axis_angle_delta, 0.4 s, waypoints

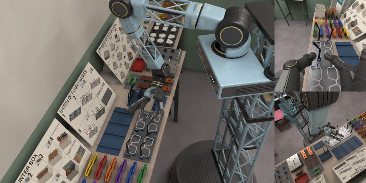R 440 -8 138, 36 74 -57, 91 -42 3, 24, tips 0 -25 176, 30 125 156, 0 22 178, -30 123 159. Camera 528 1028 1390, -2 -71 -71, -99 10 -7

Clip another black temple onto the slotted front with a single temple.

position: -0.1 -4.7 5.1; rotation: 0.00 0.08 1.00 0.5; gripper: 2.4; thumb: 0.0 0.0 0.0; index: 0.0 0.0 0.0; middle: 0.0 0.0 0.0; ring: 0.0 0.2 -0.2
